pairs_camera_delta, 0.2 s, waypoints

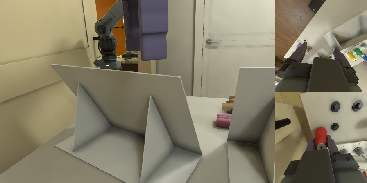R -126 -29 989, 6 95 32, 93 6 -35, 42. L 7 -63 268, 6 95 31, -21 -29 93, 94. Base. Camera 355, -6 -95 -31

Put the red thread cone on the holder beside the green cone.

R: position x=+9 y=-19 z=-22 rotation rx=-0.1 ry=+0.0 rz=+0.0 grip=-10 | L: position x=+0 y=+0 z=+0 | base forward=+0 left=+0 turn_left=+0.0
